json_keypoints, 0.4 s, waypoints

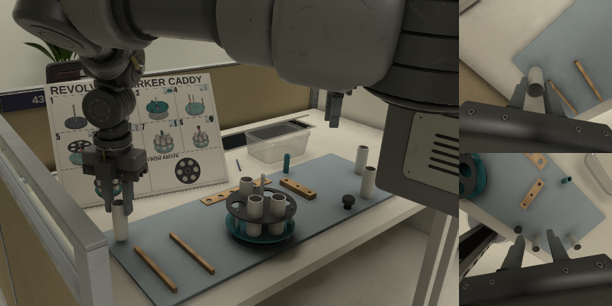R 450 -270 955, -1 0 -100, 70 -71 -1, 40. L 609 219 843, 0 0 -100, -87 -50 0, 29. Base. Camera -41 581 1268, 64 -66 -39, -71 -70 3
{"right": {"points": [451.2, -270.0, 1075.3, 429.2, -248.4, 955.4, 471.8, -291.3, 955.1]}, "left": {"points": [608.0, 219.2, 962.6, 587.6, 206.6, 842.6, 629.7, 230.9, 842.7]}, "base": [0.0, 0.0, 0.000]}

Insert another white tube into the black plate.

{"right": {"points": [450.9, -270.1, 1075.4, 428.8, -248.5, 955.6, 471.4, -291.4, 955.2]}, "left": {"points": [565.3, 158.9, 1037.2, 548.0, 148.1, 917.2, 583.7, 168.7, 917.3]}}
